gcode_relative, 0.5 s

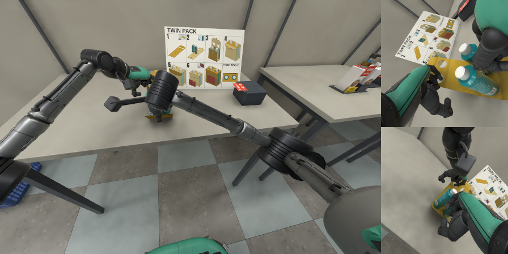R 566 20 66, 20 0 -98, 96 17 20, 11, tips 16 29 104, 17 68 108, 6 43 75, -10 40 66, -21 40 59. L 723 62 73, 33 0 -94, -56 80 -20, 33, tips 15 -14 109, 15 -79 110, 6 -43 75, -10 -40 66, -22 -39 60. Base. Head -12 32. Camera 192 -18 375, 68 -17 -72, -19 -98 5

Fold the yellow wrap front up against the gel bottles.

T1 G91 G1 X-12.2 Y0.2 Z-15.3 A0.0 B2.3 C0.2 S11.0
T1 M100 (thumb) 0.6 -1.7 2.6
T2 G91 G1 X7.7 Y-2.8 Z-12.2 A-1.4 B9.2 C7.3 S29.1
